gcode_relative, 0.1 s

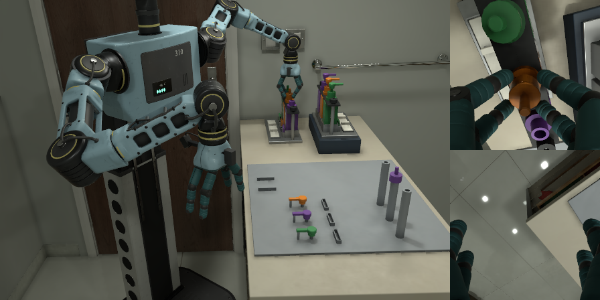R 470 -231 247, 0 0 -100, 0 100 0, 112, tips 19 -66 131, 19 66 131, -19 66 131, -19 -66 131. L 124 684 176, 0 0 -100, 94 35 0, 22, tips 19 19 131, 19 -19 131, -19 -20 131, -19 20 131. Base. Camera 979 -811 720, -58 70 -43, 78 62 -4

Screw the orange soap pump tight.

T2 G91 G1 X0.0 Y0.0 Z0.0 A0.0 B0.0 C0.0 S14.8
T2 M100 (thumb) 0.0 -2.5 0.0
T2 M100 (index) 0.0 3.0 0.0
T2 M100 (middle) 0.0 2.8 0.0
T2 M100 (ring) 0.0 -2.5 0.0
